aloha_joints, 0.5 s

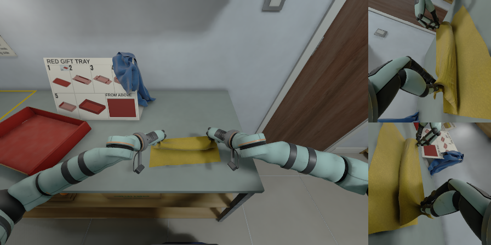R joints 54 59 -59 118 34 -48 40, 536 -114 839, 49 -1 -87, 52 80 29, 0, tips 14 31 105, 20 39 105, 2 38 106. L joints 42 49 -44 118 39 -56 25, 527 98 837, 50 0 -87, -50 81 -29, 0, tips 11 -30 104, 15 -42 105, 3 -35 103. Torso joints 195. Base. Head 0 36. Camera 177 0 1315, 68 0 -73, 0 -100 0
[0.739, 0.856, -0.776, 2.065, 0.688, -0.975, 0.443, 0.00, 0.011, -0.030, 0.104, 0.015, -0.042, 0.105, 0.003, -0.035, 0.103, 0.936, 1.025, -1.024, 2.054, 0.588, -0.843, 0.696, 0.00, 0.014, 0.031, 0.105, 0.020, 0.039, 0.105, 0.002, 0.038, 0.106, 0.195, 0.000, 0.000, 0.000, 0.001, 0.629]

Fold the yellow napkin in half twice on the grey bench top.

[0.893, 0.901, -0.777, 2.001, 0.924, -1.018, 0.423, 0.00, 0.015, -0.046, 0.098, 0.016, -0.029, 0.100, 0.004, -0.033, 0.102, 1.136, 1.056, -1.085, 1.975, 0.837, -0.826, 0.632, 0.00, 0.014, 0.051, 0.097, 0.016, 0.028, 0.099, 0.004, 0.032, 0.102, 0.194, 0.000, 0.000, 0.000, 0.003, 0.631]
